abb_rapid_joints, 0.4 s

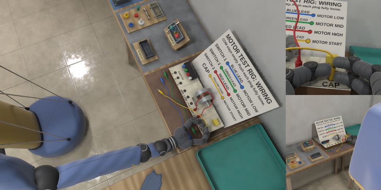R joints 18 28 -15 56 5 16 120, 1004 -552 60, 100 1 -4, 1 -100 4, 2, tips 0 -15 159, 15 8 160, -15 11 161. Torso joints 927. Base. Camera 654 -548 1081, 11 27 -96, 92 -39 0
MoveAbsJ [18.2,27.9,-15.3,55.6,4.8,16.4,120.2], vmax, fine, tool0;
g_MoveTo 1.5;
Set_thumb [0.0,-14.8,159.2];
Set_index [15.2,7.8,160.0];
Set_middle [-15.2,10.5,161.1];
Set_torso [927.5];
Set_base [0.0,0.0,0.0];

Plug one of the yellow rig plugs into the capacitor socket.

MoveAbsJ [17.7,28.2,-15.1,56.7,4.6,15.5,120.2], vmax, fine, tool0;
g_MoveTo 12.0;
Set_thumb [0.0,-20.9,158.2];
Set_index [15.2,18.8,160.0];
Set_middle [-15.2,19.5,160.1];
